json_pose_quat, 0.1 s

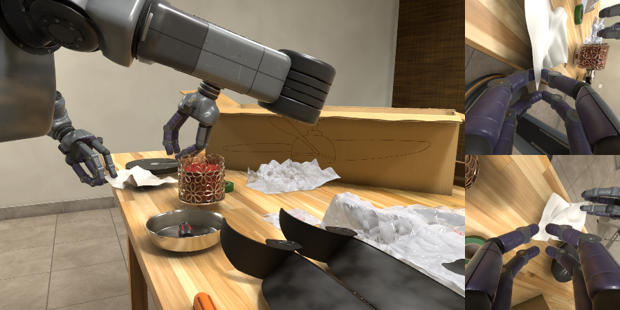R 544 -110 110, -10 46 -88, -6 88 46, 9, tips 22 -14 176, 22 15 176, -22 14 176, -22 -15 176. L 467 87 36, -11 -81 -57, -16 -55 82, 0, tips 22 4 177, 22 -11 177, -22 -8 177, -22 5 177. Camera -379 -660 296, 91 38 -18, 39 -92 0
{"right": {"position": [0.544, -0.110, 0.110], "rotation": [0.041, 0.039, -0.970, -0.237], "gripper": 0.009, "thumb": [0.022, -0.014, 0.176], "index": [0.022, 0.015, 0.176], "middle": [-0.022, 0.014, 0.176], "ring": [-0.022, -0.015, 0.176]}, "left": {"position": [0.467, 0.087, 0.036], "rotation": [0.464, 0.881, -0.097, -0.011], "gripper": 0.000, "thumb": [0.022, 0.004, 0.177], "index": [0.022, -0.011, 0.177], "middle": [-0.022, -0.008, 0.177], "ring": [-0.022, 0.005, 0.177]}}

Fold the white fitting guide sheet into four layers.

{"right": {"position": [0.544, -0.107, 0.106], "rotation": [0.029, 0.040, -0.980, -0.191], "gripper": 0.001, "thumb": [0.022, -0.009, 0.176], "index": [0.022, 0.010, 0.176], "middle": [-0.022, 0.008, 0.176], "ring": [-0.022, -0.010, 0.176]}, "left": {"position": [0.460, 0.086, 0.028], "rotation": [0.480, 0.874, -0.074, -0.016], "thumb": [0.023, -0.019, 0.164], "index": [0.022, 0.023, 0.158], "middle": [-0.022, 0.024, 0.158], "ring": [-0.022, -0.027, 0.158]}}
